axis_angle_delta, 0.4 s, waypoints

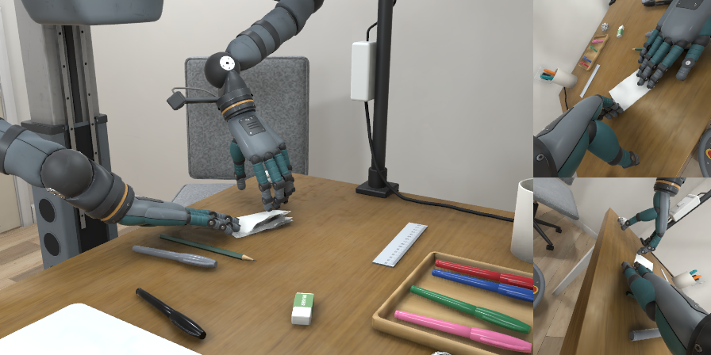R 318 -143 701, 20 13 -97, 29 94 18, 36, tips 55 104 74, 26 150 89, 3 159 94, -18 147 95, -40 123 85. L 326 57 760, -5 16 -99, -92 38 11, 80, tips 15 1 124, 20 -94 126, 4 -95 125, -12 -95 121, -28 -96 107. Camera 869 -703 1085, -54 79 -30, 83 56 -2

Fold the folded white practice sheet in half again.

right position: -0.3 -0.5 -0.9; rotation: -0.90 0.42 0.13 2.8; gripper: 2.0; thumb: 0.1 0.0 0.0; index: 0.1 -0.6 0.9; middle: 0.1 -0.6 0.8; ring: 0.0 -0.2 0.2
left position: -0.1 0.3 1.5; rotation: 0.62 0.46 0.64 1.1; gripper: 8.1; thumb: 0.0 0.0 0.0; index: -0.1 -0.1 0.0; middle: 0.0 0.0 0.0; ring: 0.0 0.0 0.0; little: 0.0 0.0 0.0
